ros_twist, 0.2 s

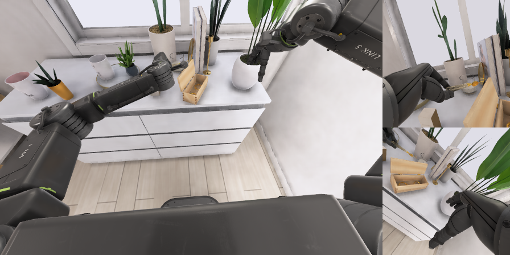R 510 -251 234, 0 0 -100, 100 0 0, 81, tips 13 -10 103, 18 89 104, 3 90 105, -11 90 102, -24 88 86. L 670 47 169, 64 -26 -72, -74 -46 -49, 0, tips 13 -29 105, 14 -44 106, 5 -37 56, -8 -35 50, -18 -34 46. Camera 125 -7 483, 56 -4 -83, -7 -100 0

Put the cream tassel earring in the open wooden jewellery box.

right_twist: {linear: {x: 0.000, y: 0.000, z: 0.000}, angular: {x: 0.00, y: 0.00, z: 0.00}}
right_gripper: {position: 0.081}
right_thumb: {thumb_x: 0.000, thumb_y: 0.000, thumb_z: 0.000}
right_index: {index_x: 0.000, index_y: 0.000, index_z: 0.000}
right_middle: {middle_x: 0.000, middle_y: 0.000, middle_z: 0.000}
right_ring: {ring_x: 0.000, ring_y: 0.000, ring_z: 0.000}
right_little: {little_x: 0.000, little_y: 0.000, little_z: 0.000}
left_twist: {linear: {x: -0.025, y: -0.127, z: -0.005}, angular: {x: -0.11, y: 0.26, z: 0.08}}
left_gripper: {position: 0.000}
left_thumb: {thumb_x: 0.000, thumb_y: 0.000, thumb_z: 0.000}
left_index: {index_x: 0.000, index_y: 0.000, index_z: 0.000}
left_middle: {middle_x: 0.000, middle_y: 0.000, middle_z: 0.000}
left_ring: {ring_x: 0.000, ring_y: 0.000, ring_z: 0.000}
left_little: {little_x: 0.000, little_y: 0.000, little_z: 0.000}
